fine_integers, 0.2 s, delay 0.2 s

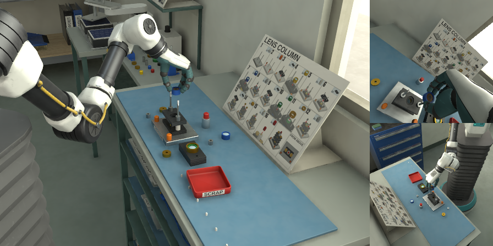R 551 -329 1048, 0 -1 -100, 63 -78 1, 21, tips 15 28 124, 21 64 125, 4 65 126, -12 58 122, -27 60 109. Base. Camera -526 -709 1593, 82 27 -51, 31 -95 1
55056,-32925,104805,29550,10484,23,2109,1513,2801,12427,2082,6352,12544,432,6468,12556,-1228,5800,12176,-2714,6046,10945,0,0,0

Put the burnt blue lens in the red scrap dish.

47826,-38793,102872,29942,9388,41,633,1608,3805,12142,2103,5765,12387,461,6102,12440,-1229,5857,12171,-2708,6042,10947,0,-5,-3
